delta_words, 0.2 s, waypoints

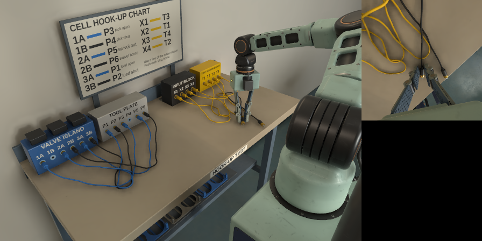R 221 598 917, 1 99 -12, 99 0 11, 18. Base. Camera 620, -2 55 83, 100 4 0

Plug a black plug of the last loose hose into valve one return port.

R down 1 tipaway 0 B500500500
